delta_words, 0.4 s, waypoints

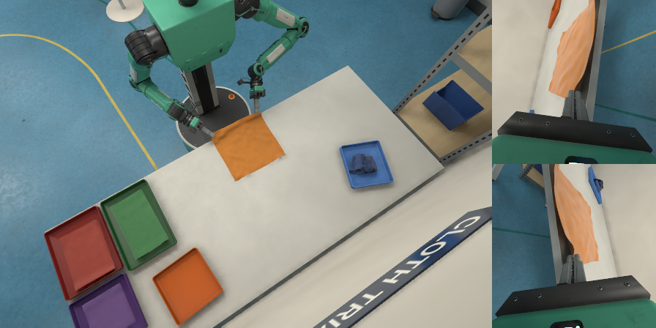R -188 1200 609, 81 41 -41, 25 -88 -40, 2. L 38 1200 745, 1 41 -91, -25 88 40, 2. Base. Camera 2015, -1 94 35, 100 1 0

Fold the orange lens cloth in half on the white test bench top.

R right 12 up 21 near 23 tipaway 11 cw 1 tipleft 7 close 1 L right 14 up 22 near 26 tipaway 12 cw 1 tipleft 7 close 2 B500500500
